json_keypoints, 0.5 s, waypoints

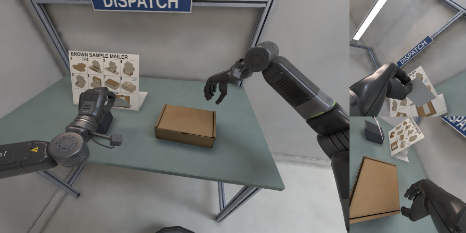R 552 -197 154, 0 0 -100, 75 66 0, 26, tips 15 26 124, 21 67 125, 4 68 125, -13 68 122, -27 70 109. L 521 192 196, 86 -10 -50, -50 5 -86, 0, tips 15 -41 123, 21 -52 125, 5 -52 125, -12 -48 120, -28 -49 109. Base. Head -4 40. Camera 103 -5 492, 72 -5 -69, -7 -100 0
{"right": {"points": [552.2, -196.6, 273.5, 535.0, -212.3, 153.5, 569.8, -181.9, 153.5], "thumb": [15.3, 26.3, 124.3], "index": [21.1, 67.3, 125.4], "middle": [3.9, 67.5, 125.0], "ring": [-12.7, 68.1, 121.8], "little": [-27.5, 70.0, 109.3]}, "left": {"points": [418.3, 203.7, 256.2, 516.5, 192.8, 187.3, 526.4, 191.7, 204.6], "thumb": [15.0, -41.4, 122.9], "index": [21.1, -51.6, 125.2], "middle": [4.6, -52.0, 125.3], "ring": [-12.1, -47.5, 120.2], "little": [-28.0, -49.1, 109.4]}, "base": [0.0, 0.0, 0.000], "head": [-0.067, 0.707]}

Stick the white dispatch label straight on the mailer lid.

{"right": {"points": [552.1, -197.4, 273.6, 534.9, -213.1, 153.6, 569.9, -182.6, 153.6], "thumb": [15.4, 26.0, 124.3], "index": [21.1, 67.5, 125.5], "middle": [3.9, 67.7, 125.0], "ring": [-12.8, 68.3, 121.8], "little": [-27.6, 70.4, 109.4]}, "left": {"points": [407.5, 24.5, 254.2, 503.7, 2.2, 185.3, 513.5, -0.1, 202.6], "thumb": [16.0, -52.6, 118.8], "index": [20.2, -42.6, 121.1], "middle": [4.1, -47.5, 123.4], "little": [-27.9, -49.0, 109.3]}, "base": [0.1, -0.1, 0.000]}
